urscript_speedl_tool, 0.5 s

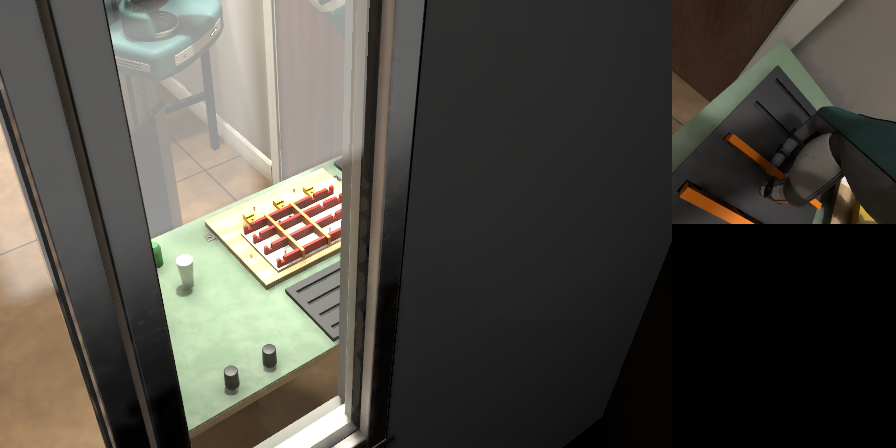R 174 1251 1720, -19 93 -32, 82 33 47, 17, tips 15 16 124, 20 47 121, 5 50 122. Base. Camera 1257, 1 66 75, 100 -1 0

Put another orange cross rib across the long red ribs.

speedl(in_tool([0.000, 0.001, 0.002, 0.00, 0.00, 0.00]), a=5)
rq_move(255)
set_thumb([0.000, 0.038, 0.000])
set_index([0.000, -0.011, -0.009])
set_middle([0.000, -0.008, -0.008])
set_base([0.000, 0.000, 0.000])
